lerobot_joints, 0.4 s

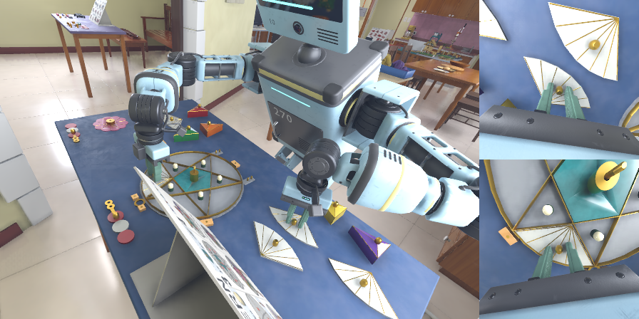R joints 122 15 -94 67 -88 87 47, 618 -85 23, 0 0 -100, -8 100 0, 27. L joints 117 66 -89 133 -93 89 -83, 385 271 21, 0 0 -100, 50 -87 0, 23. Torso joints 337. Base. Camera 811 449 495, -58 -57 -58, -76 63 14
{"right_j1.pos": 122.1, "right_j2.pos": 14.8, "right_j3.pos": -93.8, "right_j4.pos": 66.7, "right_j5.pos": -88.3, "right_j6.pos": 86.8, "right_j7.pos": 47.4, "right_grip.pos": 24, "left_j1.pos": 117.5, "left_j2.pos": 65.8, "left_j3.pos": -89.2, "left_j4.pos": 133.2, "left_j5.pos": -93.5, "left_j6.pos": 88.8, "left_j7.pos": -82.6, "left_grip.pos": 21, "t1.pos": 336.8, "forward.pos": 0.0, "left.pos": 0.0, "turn_left.pos": 0.0}

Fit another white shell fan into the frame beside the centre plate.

{"right_j1.pos": 122.6, "right_j2.pos": 14.9, "right_j3.pos": -93.6, "right_j4.pos": 66.9, "right_j5.pos": -88.0, "right_j6.pos": 87.2, "right_j7.pos": 47.4, "right_grip.pos": 31, "left_j1.pos": 118.1, "left_j2.pos": 65.7, "left_j3.pos": -88.6, "left_j4.pos": 133.2, "left_j5.pos": -92.5, "left_j6.pos": 89.5, "left_j7.pos": -82.5, "left_grip.pos": 0, "t1.pos": 336.8, "forward.pos": -0.1, "left.pos": -0.1, "turn_left.pos": 0.0}
